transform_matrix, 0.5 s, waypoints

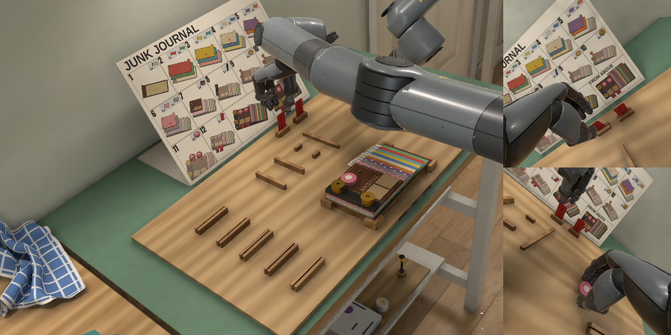R 562 -196 828, 1 0 -100, 98 -21 1, 27, tips 16 25 124, 25 69 125, 6 69 125, -13 40 67. L 733 -67 891, 0 0 -100, -98 19 0, 23, tips 17 -27 123, 25 -67 125, 6 -67 125, -13 -40 67. Base. Camera 117 865 1581, 49 -63 -61, -84 -52 -14
right matrix: 0.210 0.978 0.007 0.562 0.978 -0.210 -0.001 -0.196 0.001 0.007 -1.000 0.828; gripper: 0.027; thumb: 0.016 0.025 0.124; index: 0.025 0.069 0.125; middle: 0.006 0.069 0.125; ring: -0.013 0.040 0.067
left matrix: -0.188 -0.982 0.002 0.733 -0.982 0.188 0.004 -0.067 -0.004 -0.001 -1.000 0.891; gripper: 0.023; thumb: 0.017 -0.027 0.123; index: 0.025 -0.067 0.125; middle: 0.006 -0.067 0.125; ring: -0.013 -0.040 0.067
base: 0.000 0.000 0.000

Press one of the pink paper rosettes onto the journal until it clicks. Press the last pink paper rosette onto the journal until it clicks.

right matrix: 0.210 0.978 0.007 0.563 0.978 -0.210 -0.001 -0.196 0.001 0.007 -1.000 0.828; gripper: 0.007; thumb: 0.017 0.033 0.122; index: 0.025 0.065 0.124; middle: 0.006 0.065 0.124; ring: -0.013 0.040 0.062
left matrix: -0.188 -0.982 0.001 0.733 -0.982 0.188 0.004 -0.067 -0.004 0.000 -1.000 0.891; thumb: 0.017 -0.028 0.124; ring: -0.013 -0.041 0.067
